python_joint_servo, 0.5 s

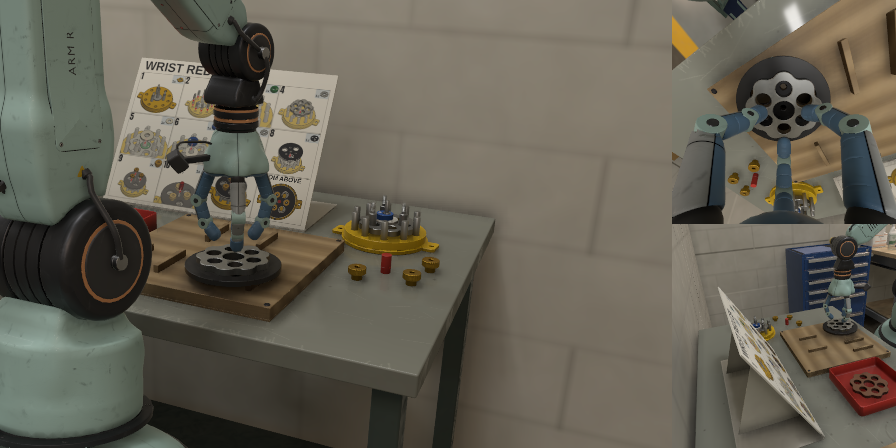R joints 29 -14 133 7 50 -44, 240 -129 83, 1 0 -100, 98 19 1, 45, tips 0 -30 146, 27 15 146, -26 15 146. Torso joints 154. Base. Camera -703 -244 409, 95 -3 -31, -1 -100 6
arm.servo_j([0.502, -0.240, 2.327, 0.124, 0.875, -0.762])
arm.gripper.move(0.045)
arm.move_thumb(0.000, -0.030, 0.146)
arm.move_index(0.027, 0.015, 0.146)
arm.move_middle(-0.026, 0.015, 0.146)
torso.move(0.154)
base.move(0.000, 0.000, 0.000)

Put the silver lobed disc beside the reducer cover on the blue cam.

arm.servo_j([0.498, -0.226, 2.343, 0.131, 0.854, -0.768])
arm.move_index(0.027, 0.016, 0.146)
